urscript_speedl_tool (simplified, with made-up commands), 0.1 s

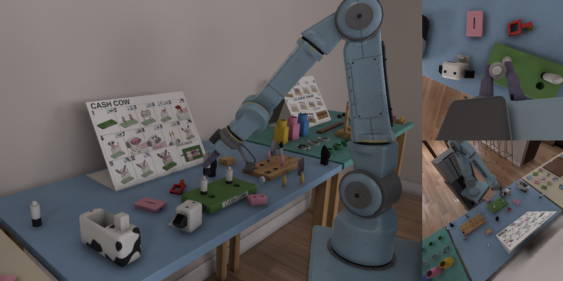R -5 329 940, -63 77 14, 22 0 98, 19. Base. Camera 461, 0 27 96, 100 -2 0

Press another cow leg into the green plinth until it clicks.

speedl(in_tool([-0.129, 0.007, 0.083, 0.00, 0.00, 0.00]), a=5)
rq_move(220)
set_base([0.000, 0.000, 0.00])
